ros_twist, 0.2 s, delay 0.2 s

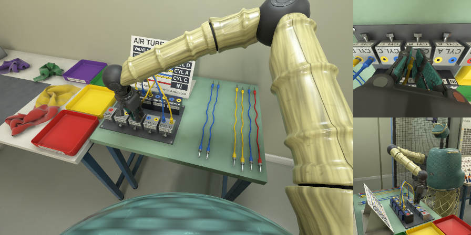R 610 186 904, 16 -10 -98, 52 85 0, 12. Camera 127 1 1451, 65 1 -76, 2 -100 0

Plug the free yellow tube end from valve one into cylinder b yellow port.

twist: {linear: {x: 0.000, y: 0.001, z: 0.011}, angular: {x: 0.00, y: 0.00, z: 0.00}}
gripper: {position: 0.000}
